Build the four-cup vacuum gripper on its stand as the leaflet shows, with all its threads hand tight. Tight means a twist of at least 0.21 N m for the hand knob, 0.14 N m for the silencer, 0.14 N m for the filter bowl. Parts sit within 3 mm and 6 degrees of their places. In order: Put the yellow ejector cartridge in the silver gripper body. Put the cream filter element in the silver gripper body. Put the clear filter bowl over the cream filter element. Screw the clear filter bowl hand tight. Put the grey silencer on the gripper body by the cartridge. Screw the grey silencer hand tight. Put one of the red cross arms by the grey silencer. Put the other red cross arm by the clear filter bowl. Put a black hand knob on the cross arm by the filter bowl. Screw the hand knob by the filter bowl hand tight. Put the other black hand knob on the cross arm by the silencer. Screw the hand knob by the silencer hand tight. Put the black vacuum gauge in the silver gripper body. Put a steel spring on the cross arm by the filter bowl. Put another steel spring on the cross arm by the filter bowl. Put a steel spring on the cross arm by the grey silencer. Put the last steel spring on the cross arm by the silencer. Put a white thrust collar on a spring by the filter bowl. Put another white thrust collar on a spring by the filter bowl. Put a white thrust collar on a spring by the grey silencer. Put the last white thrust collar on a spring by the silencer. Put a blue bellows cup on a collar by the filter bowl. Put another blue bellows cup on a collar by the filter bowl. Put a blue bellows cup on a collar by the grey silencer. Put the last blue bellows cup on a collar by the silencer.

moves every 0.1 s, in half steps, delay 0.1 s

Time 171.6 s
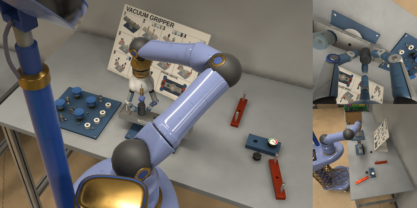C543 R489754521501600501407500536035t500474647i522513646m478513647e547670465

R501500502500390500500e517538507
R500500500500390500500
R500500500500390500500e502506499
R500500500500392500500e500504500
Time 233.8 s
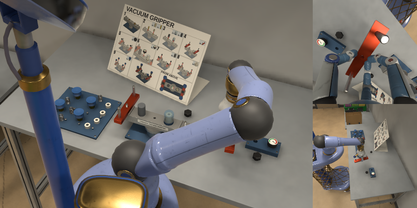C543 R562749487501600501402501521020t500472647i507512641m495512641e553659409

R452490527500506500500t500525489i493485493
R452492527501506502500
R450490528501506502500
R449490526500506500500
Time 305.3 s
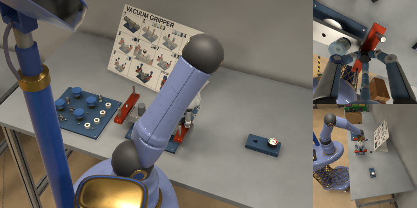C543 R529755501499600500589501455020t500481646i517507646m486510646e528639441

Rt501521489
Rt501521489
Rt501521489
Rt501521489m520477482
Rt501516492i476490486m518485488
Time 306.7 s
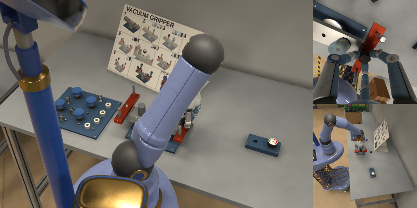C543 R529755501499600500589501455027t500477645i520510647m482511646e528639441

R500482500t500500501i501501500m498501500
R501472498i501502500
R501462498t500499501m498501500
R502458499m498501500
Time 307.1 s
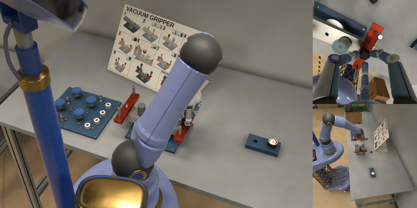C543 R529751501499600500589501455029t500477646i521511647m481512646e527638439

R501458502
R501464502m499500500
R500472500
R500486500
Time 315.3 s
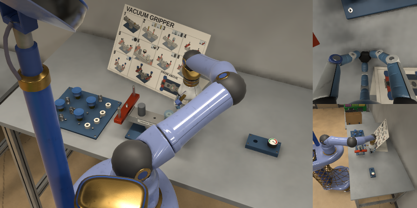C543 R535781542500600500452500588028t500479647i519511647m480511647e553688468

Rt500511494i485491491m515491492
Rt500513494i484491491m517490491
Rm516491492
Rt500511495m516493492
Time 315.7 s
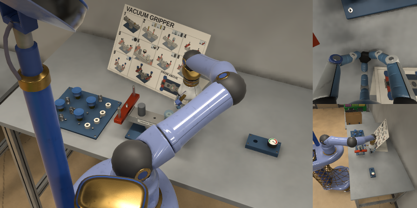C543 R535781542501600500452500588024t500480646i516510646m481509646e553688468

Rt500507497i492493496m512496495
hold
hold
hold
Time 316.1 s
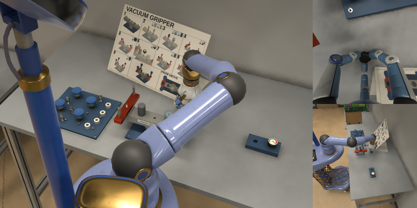C543 R535781542500600500452500588024t500480646i516510646m481510646e553688468

hold
R500498500
R498494501
R498486501
R498480499
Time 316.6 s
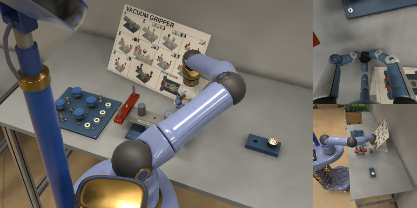C543 R535781542500600500452500588024t500480646i516510646m481510646e553688468

R499472498
R502466499
R502462501
R501464502500500500500
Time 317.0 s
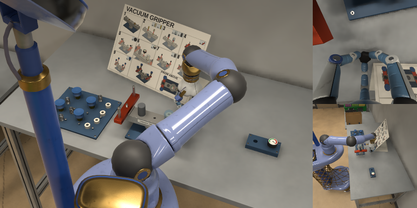C543 R535775542501600500452500588024t500480646i516510646m481510646e553685466

R501470502
R498480501
R500490500
hold
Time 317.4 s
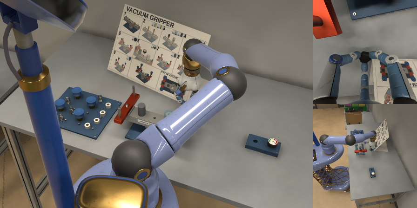C543 R535769542501600500452500588024t500480646i516510646m481510646e552682465

R500500500i492492495m512496495
hold
hold
hold
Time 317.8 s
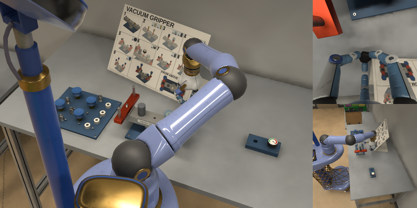C543 R535769542501600500452500588024t500480646i517509646m482511646e552682466

R499496498500498500500
R499494498500494500500
R499490498500488500500i490494495m510494495
R500486500500482500500
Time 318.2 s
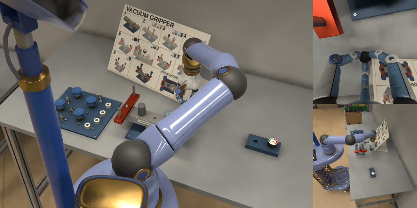C543 R535768542501600500450500587024t500480646i518509646m482511646e552681465

R500478500500476500500
R500472500500472500500
R500470500500468500500
R498470501500464500500
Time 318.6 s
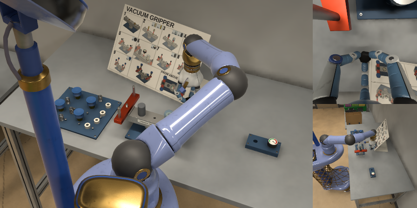C543 R535764542501600500437500577024t500480646i517510646m482510646e552680464

R498468499500464500500t500508497i490493495m511494495
R499468496500464500500t500509496i488492494m513493494
R497470497500464500500t500508497i490493495m511494495
R495470497500464500500
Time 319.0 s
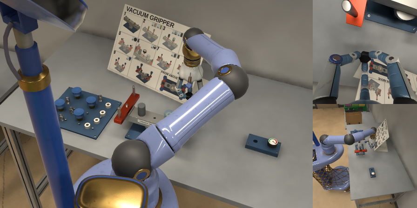C543 R534757542501600501419500558024t500480646i517510646m482510646e553678463

R492468500500462500500i491494496m511495495
R492468500500462500500
R489470499500464500500t500509496i489493495m512494494
R486472496500464500500t500510495i487491493m514493493
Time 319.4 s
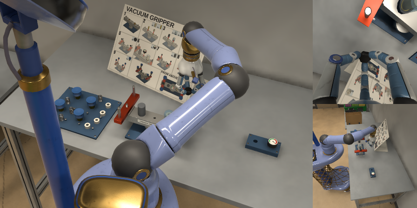C543 R532751542500600501406500534024t500480646i517510646m482510646e552677462

R484474494500464500500t500509496i489492494m512494494
R482476495498464501500t500508497i490493495m511495495
R477478494498462501500t500507497i491493495
R473482494500462500500
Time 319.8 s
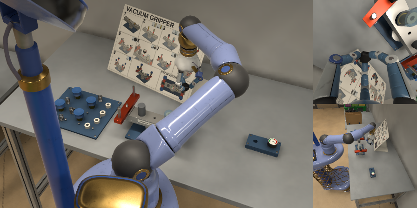C543 R528745541500600501400500508023t500480646i517509646m482510646e552675461

R472486492500464500500i491494496
R472488492500464500500
R470490492500464500500
R470492490500464500500
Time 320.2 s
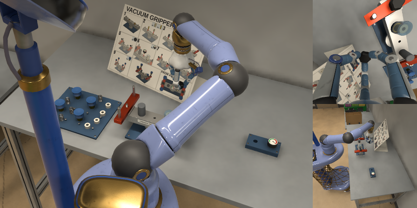C543 R522742539500600501402500480024t500480646i517509646m482510646e551674461

R470492490498462501500
R470494490498462501500
R470496492500464500500
R469496493501464502500
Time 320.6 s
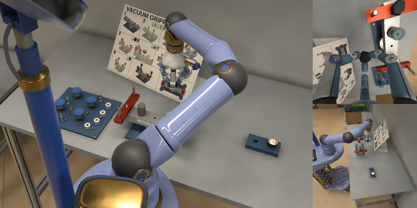C543 R516741537500600500411500454024t500480646i517509646m482510646e551674462

R469496493501464502500
R470496492500464500500
R470496490500462500500i490494495m510494495
R470498490500462500500
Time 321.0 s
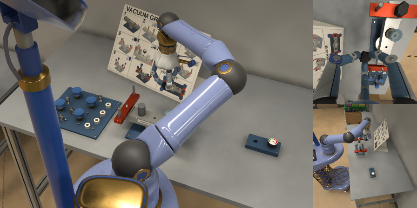C543 R509740535500600501426500432024t500480646i517509646m482510646e550675463

R472500490500464500500e500512508
R470498492500464500500
R470498492498464501500
R469500493498464501500
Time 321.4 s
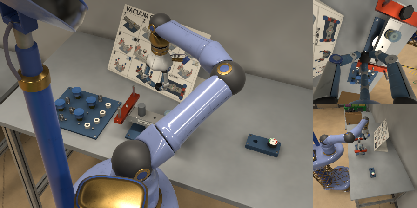C543 R503739532500600501448501415024t500480646i517509646m482510646e550676465

R469500493500462500500
R470500492500464500500
R470500492501464502500
R469500493501464502500t500508497i491493496
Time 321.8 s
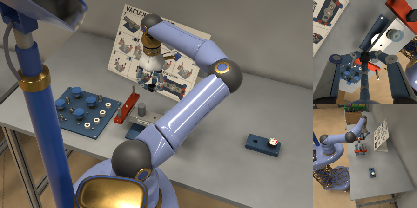C543 R496739530500600500473500404023t500480646i517509646m482510646e549677467

R469500493500462500500
R468502491500462500500e489496512
R468502491500464500500m510495496e485486507
R470500490500464500500t500510496i489493494m511494495e488488508
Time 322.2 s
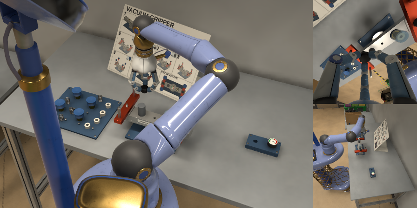C543 R490740528499600500500500400023t500480646i517509646m482510646e547678470

R469500493500464500500t500508497i491494496m510495496
R469504493501464502500
R471504494501464502500
R471502494500462500500i491493495
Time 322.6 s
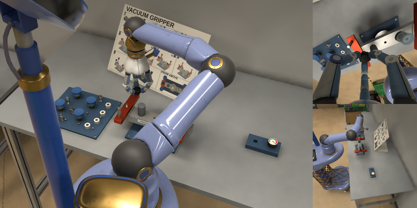C543 R483740526499600500526500403023t500480646i517509646m482510646e544677472

R469504493500462500500
R469508493500464500500
R475514493500468500500t500509496i490493495m511494495
R482520495500474500500t500508496i491494495m510495495
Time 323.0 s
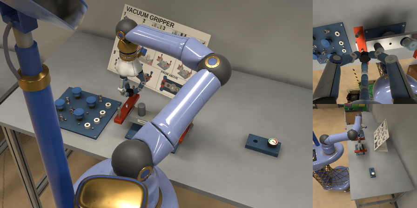C543 R477741525499600500552500414023t500480646i517509646m482510646e542678476

R487524498
R494526500500496500500t500508497
R498522499
R501516498e499500498
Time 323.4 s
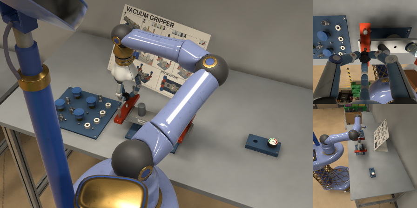C543 R475746524500600500561500421023t500480646i517509646m482510646e541681478

R500510500e499490496
R500506500e496486495
R500504500e497488497
hold
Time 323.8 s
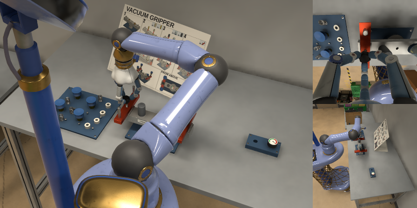C543 R475749524500600500561500421023t500480646i517509646m482510646e541680478

hold
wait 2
R502502499
R504504499
R503504497
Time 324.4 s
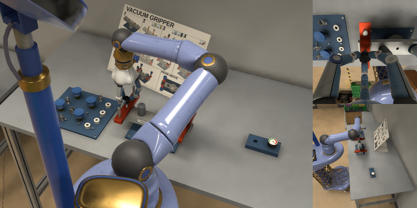C543 R475750524500600500561500421023t500480646i517509646m482510646e540679477

R501506498
R500506500
R500506500
R500504500
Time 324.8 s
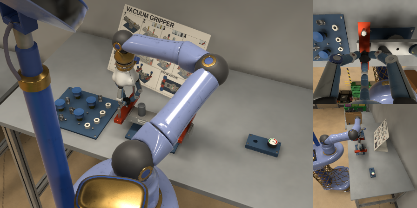C543 R475751524500600500561500421023t500480646i517509646m482510646e541680477

R499504498
R499504498
R500506500
R502506499
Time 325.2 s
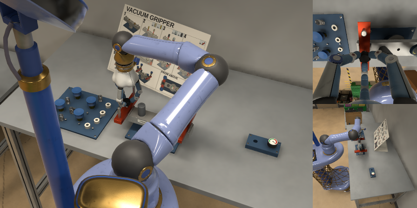C543 R475752523500600500561500421023t500480646i517509646m482509645e541680477

R502506499
R500506500
R499506498t500510495i490493495m511494495
R499506498t500512494i489492494m512494494
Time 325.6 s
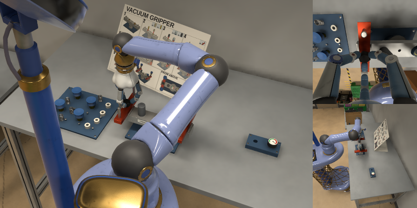C543 R475753524499600500561500421023t500480646i516509646m482509645e541681478

R500500500t500513494i487491493m514493493
hold
hold
Rm513492494
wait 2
R501500498500510500500t500510496i489493495m511494495
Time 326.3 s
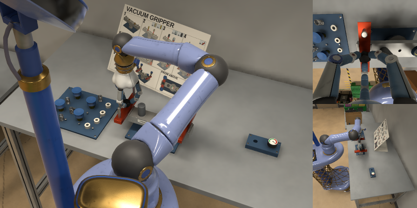C543 R475753524500600500561500421022t500480645i517509646m482509645e541681478

R501500498500524500500t500508497i492494496m508495496
R502500499500546500500t500509496i491494496m509495496
R502500499500566500500t500511495i489494495m510494495
R502500499500584500500t500512495i487493494m512493494
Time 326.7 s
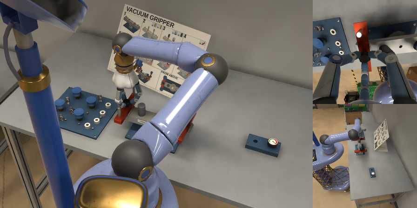C543 R475753524500600500547500411023t500480646i517508646m482509645e540679477

R502500499500598500500t500513494i487492493m513492493
R502500499500604500500e489474493
R502500499500604500500
R502498499500602500500
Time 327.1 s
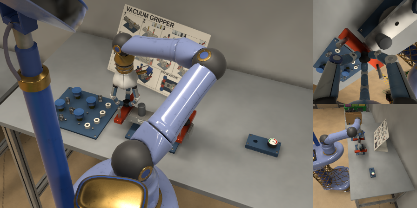C543 R474753524500600501481500402022t500480646i516509646m482509645e538673476

R502498499500602500500
R500500500500602500500
R500500500500604500500
R500500500500604500500
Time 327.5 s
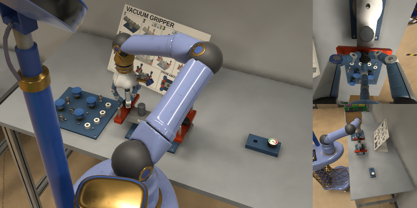C543 R474753525500600501420501440022t500481645i516509646m482510645e535667474

R500500500500602500500
R502500501500602500500
R502500501500602500500
R502500499500604500500
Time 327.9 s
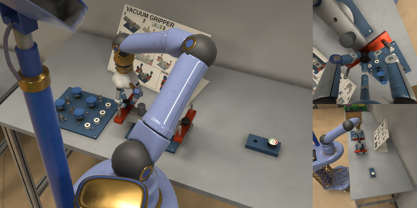C543 R475754526501600500401501511022t500481645i516509646m482510645e529660473

R500500500500602500500
R502500499500602500500
R502500499500602500500
R502500499500602500500
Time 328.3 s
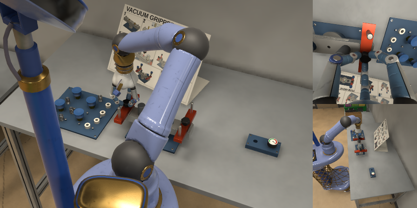C543 R476754526501600500435501576022t500482645i517509646m483510645e523653471

R502498499500602500500
R502498499500602500500t500510495i485492492m512490493e484486494
R502500499500602500500e498498501
R502500499500602500500e504502501
